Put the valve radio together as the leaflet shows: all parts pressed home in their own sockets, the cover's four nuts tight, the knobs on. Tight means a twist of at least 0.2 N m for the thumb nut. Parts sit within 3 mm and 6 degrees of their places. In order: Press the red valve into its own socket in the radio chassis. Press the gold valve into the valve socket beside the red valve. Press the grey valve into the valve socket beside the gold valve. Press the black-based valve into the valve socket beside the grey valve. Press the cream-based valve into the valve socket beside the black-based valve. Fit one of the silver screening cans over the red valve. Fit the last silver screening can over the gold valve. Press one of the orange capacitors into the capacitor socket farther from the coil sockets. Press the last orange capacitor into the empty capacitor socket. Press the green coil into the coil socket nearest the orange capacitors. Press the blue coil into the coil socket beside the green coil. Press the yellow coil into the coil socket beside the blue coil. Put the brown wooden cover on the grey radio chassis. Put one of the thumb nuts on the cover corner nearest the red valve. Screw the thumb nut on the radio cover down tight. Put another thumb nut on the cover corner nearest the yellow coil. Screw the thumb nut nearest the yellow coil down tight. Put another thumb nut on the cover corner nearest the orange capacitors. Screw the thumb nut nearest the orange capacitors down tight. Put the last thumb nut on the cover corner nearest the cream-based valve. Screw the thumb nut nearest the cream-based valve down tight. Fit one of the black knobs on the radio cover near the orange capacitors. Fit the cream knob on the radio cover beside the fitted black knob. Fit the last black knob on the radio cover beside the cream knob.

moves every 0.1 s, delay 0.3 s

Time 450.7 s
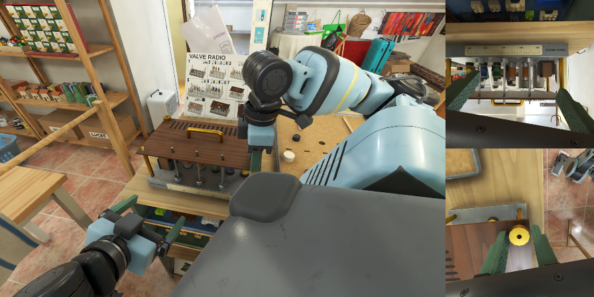C540 R525581332501600501492501400032e598544341 L469593308521545587408480533110e405559204 E445540

R500500500500502502500
hold
hold
hold
R501500500
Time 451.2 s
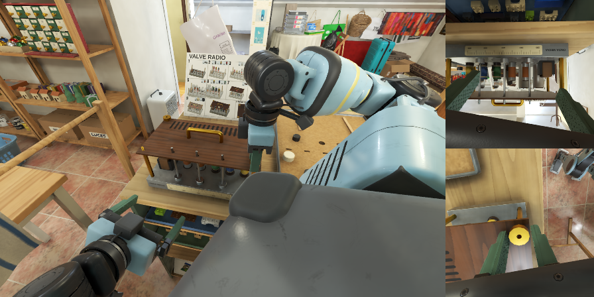C540 R525581332499600501490501400032e599545341 L469593308521545587408480533110e405559204 E445540

hold
hold
hold
hold
R500501500500501500497
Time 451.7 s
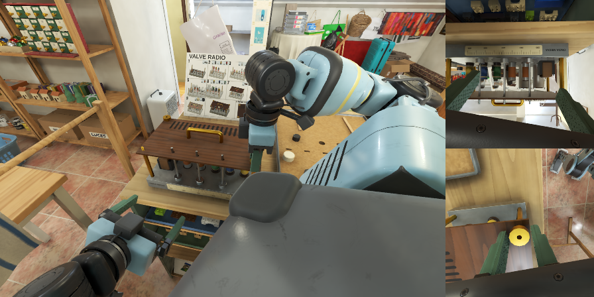C540 R525581332499600501490501400032e600545341 L469593308521545587408480533110e405559204 E445540

hold
R500500500500500500497
hold
R500500500500500500497
hold
